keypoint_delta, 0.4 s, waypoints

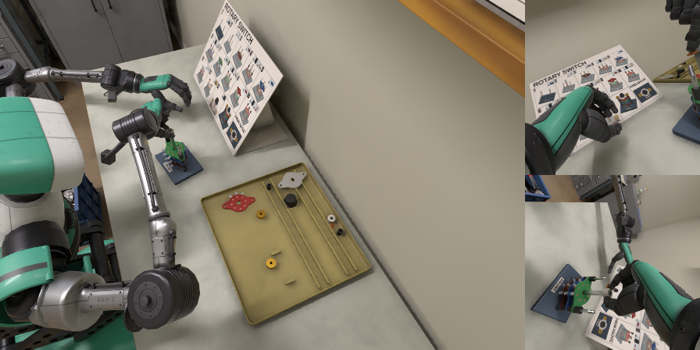R -237 654 601, 40 85 34, -57 -6 82, 6, tips 16 33 124, 16 63 125, 6 45 63, -10 43 56, -22 42 51. L -235 728 778, 64 75 -16, -77 63 -14, 20, tips 15 -30 124, 21 -64 125, 4 -65 125, -12 -65 122, -27 -67 109. Base. Camera 806, 2 82 58, 100 -2 0

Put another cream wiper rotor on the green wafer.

R500507499496499506504500495t501511497i501491497m500500500r500500500l500500500 L500500500497503499503497500t500500500i500500500m500500500r500500500 B500500500
